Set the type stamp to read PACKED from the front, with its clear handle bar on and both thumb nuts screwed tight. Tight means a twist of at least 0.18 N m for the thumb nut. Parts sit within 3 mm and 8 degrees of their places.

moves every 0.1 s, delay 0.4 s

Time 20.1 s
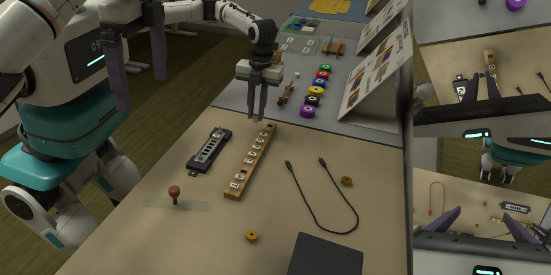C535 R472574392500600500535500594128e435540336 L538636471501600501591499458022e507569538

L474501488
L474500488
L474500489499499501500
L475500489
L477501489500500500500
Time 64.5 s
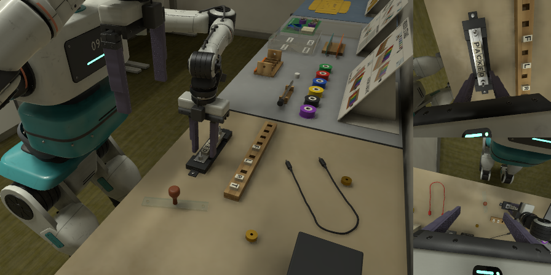C535 R472575392500600500535500594128e435539336 L500646440500600500591500459045e513575513

R503516501500513500460e492493499 L511472509
R503519502500514500500 L519480516
R504521502500514499460 L525488522
R505522502500514499462 L526492524
R505522501501514500500 L526492525
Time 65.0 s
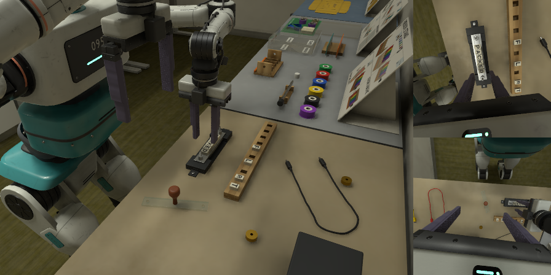C535 R473581392499600500551500586120e431535335 L501633441501600500591500458045e513569514

R504523501501514500500e501504498 L527492525
R504524502500514500500 L529493524
R504523503500514500500 L529493523
R504523502500514500500 L528493524
R504523501500514500500 L528493524
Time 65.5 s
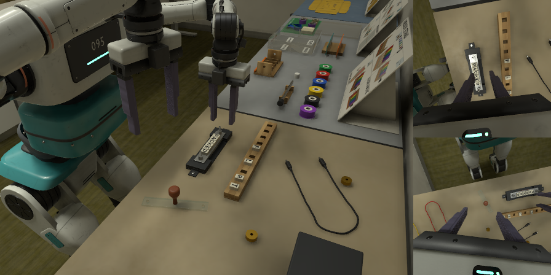C535 R475591393500600500570500572087e431537334 L513627453500600500591500458045e511566527

R505522501500514499500 L528493523
R505522501500514499500 L528492523e495495511
R505522501500514500500 L528492524
R505522501500514500500 L527493524
R505523501500514500500 L527493523
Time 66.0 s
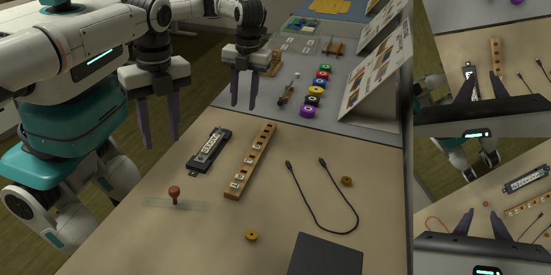C535 R478604394499600500587500550050e433540334 L529623466500600500591500459045e507566537

R504523501500514500500 L525494520
R504523501500514499500 L521495518
R503523501500514499500 L517496514
R502522501500513500500 L513496511
R503522500500512500500 L509498507
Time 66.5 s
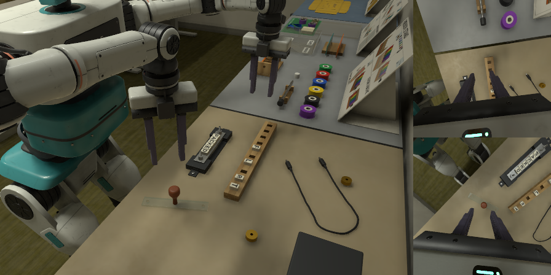C535 R480618395500600500598500522050e436544334 L545618480500600500591500459045e505564542

R503523500500511500500 L505499504
R501523499500509500500 L502500502
R499522499500506499500
R499520499
R500517499
